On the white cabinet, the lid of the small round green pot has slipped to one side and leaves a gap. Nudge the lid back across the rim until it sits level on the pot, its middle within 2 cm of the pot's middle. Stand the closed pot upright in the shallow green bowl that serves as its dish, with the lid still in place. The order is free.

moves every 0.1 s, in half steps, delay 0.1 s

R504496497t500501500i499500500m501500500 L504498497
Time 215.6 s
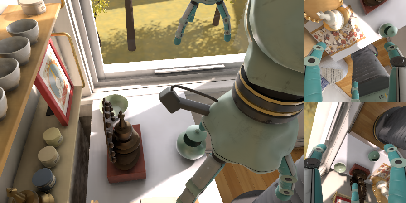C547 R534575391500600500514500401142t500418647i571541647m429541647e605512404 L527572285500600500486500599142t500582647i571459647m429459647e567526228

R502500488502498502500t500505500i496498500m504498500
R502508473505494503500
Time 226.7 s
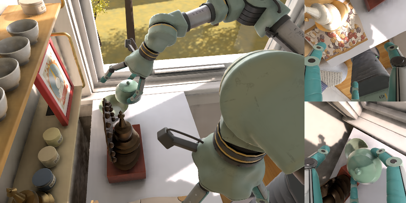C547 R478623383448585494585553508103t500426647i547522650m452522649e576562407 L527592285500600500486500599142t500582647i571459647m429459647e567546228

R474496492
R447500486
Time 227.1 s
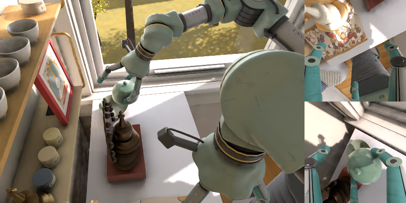C547 R472623382448585494585552508103t500426647i547522650m452522649e569563402 L527592285500600500486500599142t500582647i571459647m429459647e567546228

R451532488
R474540492
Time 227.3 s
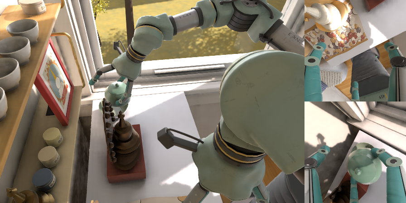C547 R467625381448585494585552509103t500426647i547522650m452522649e566564399 L527592285500600500486500599142t500582647i571459647m429459647e567546228

R491542495e479516483
R502534498
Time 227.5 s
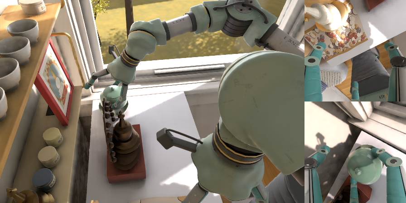C547 R463629380448585494585552509103t500426647i547522650m452522649e563567397 L527592285500600500486500599142t500582647i571459647m429459647e567545228

R504524497
hold
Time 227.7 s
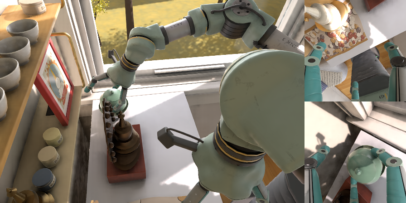C547 R463632380448585494585553508103t500426647i547522650m452522649e562567396 L527592285500600500486500599142t500582647i571459647m429459647e567545228

hold
hold
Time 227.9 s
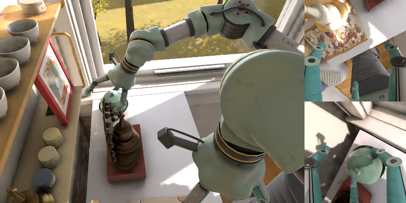C547 R463634380448585494585553508103t500426647i547522650m452522649e562567396 L527592285500600500486500599142t500582647i571459647m429459647e567545228

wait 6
R504496499
R504498499
R504500497
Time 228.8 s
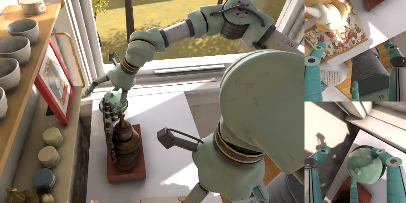C547 R463634380448585494585553508103t500426647i547522650m452522649e562567396 L527592285500600500486500599142t500582647i571459647m429459647e567545228

R504500497
hold
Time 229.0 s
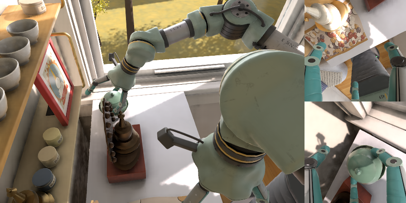C547 R463634380448585494585553508103t500426647i547522650m452522649e562568396 L527592285500600500486500599142t500582647i571459647m429459647e567545228

R504498497
hold
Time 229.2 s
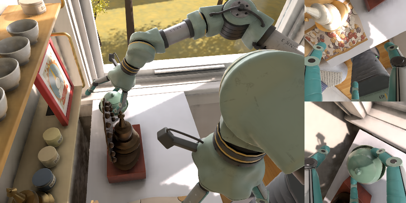C547 R463635380448585494585553508103t500426647i547522650m452522649e562568396 L527592285500600500486500599142t500582647i571459647m429459647e567545228

hold
hold
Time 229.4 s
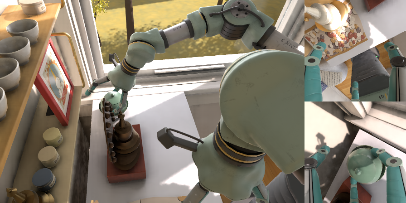C547 R463635380448585494585553508103t500426647i547522650m452522649e562568396 L527592285500600500486500599142t500582647i571459647m429459647e567545228

hold
R504496497
R504498497
R504500497
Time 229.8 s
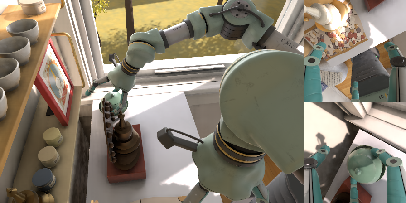C547 R463635380448585494585553508103t500426647i547522650m452522649e562568396 L527592285500600500486500599142t500582647i571459647m429459647e567545228

R504502499
R504502499
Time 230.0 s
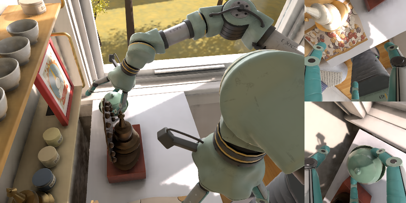C547 R463636380448585494585553508103t500426647i547522650m452522649e562568396 L527592285500600500486500599142t500582647i571459647m429459647e567545228

hold
R504494497
hold
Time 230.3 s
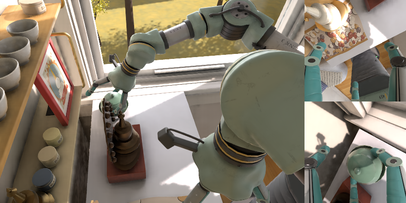C547 R463636380448585494585553509103t500426647i547521649m452522649e562568396 L527592285500600500486500599142t500582647i571459647m429459647e567545228

hold
hold
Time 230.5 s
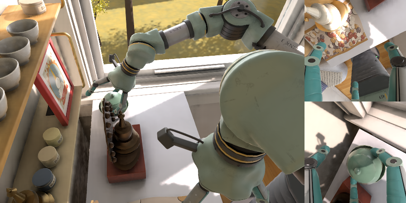C547 R463636380448585494585553509103t500426647i547521649m452522649e562568396 L527592285500600500486500599142t500582647i571459647m429459647e567545228

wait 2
R502494500i488497500m512497500
R502490500i499500500m501500500
R502484500t500498500i501501500m499501500
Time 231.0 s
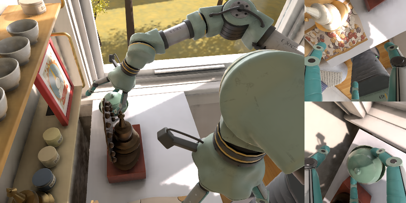C547 R463635380448585494585553509103t500426647i548522650m451522649e562568396 L527592285500600500486500599142t500582647i571459647m429459647e567545228

R504474497t500497499i502501500m498501500
R510454498t500496499i503502500m498502500
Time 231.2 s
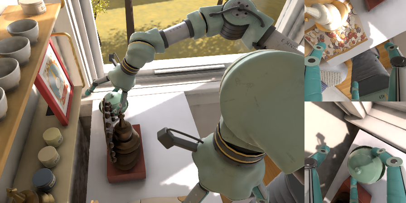C547 R463634380448585494585553508107t500424647i549522650m450523649e562567396 L527592285500600500486500599142t500582647i571459647m429459647e567545228

R516434499t500495499i508506500m492506500
R531412501t500496500i514512499m487511499
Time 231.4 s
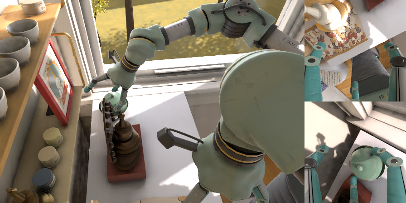C547 R464629380448585494584553508113t500422646i552525650m447525650e564565397 L527592285500600500486500599142t500582647i571459647m429459647e567545228

R545400503t500499500i513512498m487512498
R557400503t500502501i509509498
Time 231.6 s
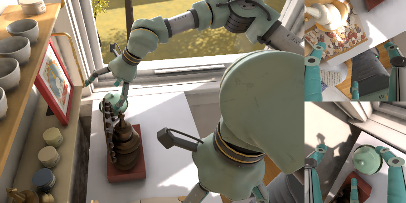C547 R466623381448585494584553508127t500419646i560531650m440531649e565563397 L527592285500600500486500599142t500582647i571459647m429459647e567545228

R561412504t500503501i505505498m495505498
R553436503t500502500
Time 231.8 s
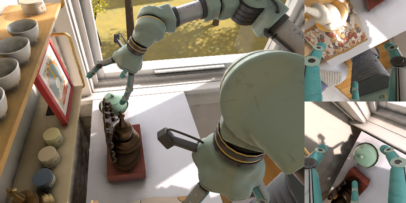C547 R470615381447585494584553508135t500421647i565536648m435536648e569558399 L527592285500600500486500599142t500582647i571459647m429459647e567545228

R539458502e527488516
R522478500m499501499
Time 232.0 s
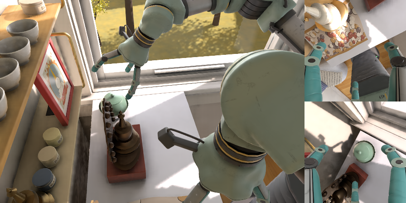C547 R475610382447585494584553509137t500423647i566538647m434537647e574554402 L527592285500600500486500599142t500582647i571459647m429459647e567545228

hold
hold
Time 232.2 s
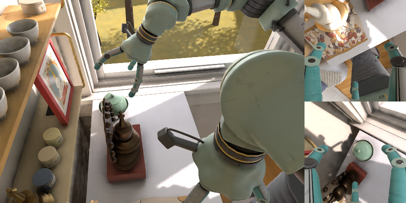C547 R476609382448585494585553508137t500423646i566538647m433538647e576554403 L527592285500600500486500599142t500582647i571459647m429459647e567545228

hold
hold
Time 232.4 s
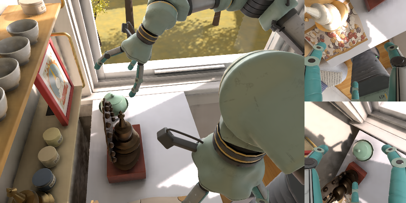C547 R476608382448585494585553509137t500423646i566538647m433538646e576554403 L527592285500600500486500599142t500582647i571459647m429459647e567545228

hold
hold
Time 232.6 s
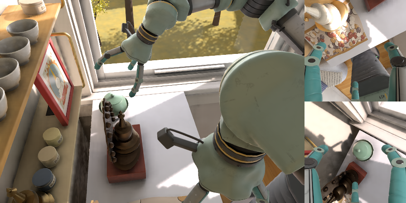C547 R477608382448585494585553509137t500423646i567538647m433538646e576554403 L527592285500600500486500599142t500582647i571459647m429459647e567545228

hold
R504496497
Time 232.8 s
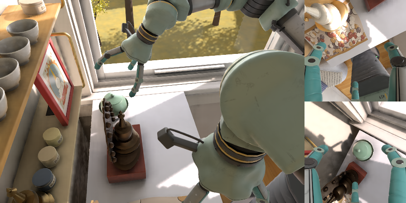C547 R476608382448585494585553508137t500423646i567538647m433538646e576554403 L527592285500600500486500599142t500582647i571459647m429459647e567545228

hold
hold
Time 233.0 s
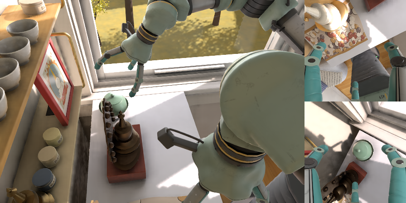C547 R476608382448585494585553508137t500423646i567538647m433538646e576554403 L527592285500600500486500599142t500582647i571459647m429459647e567545228

done
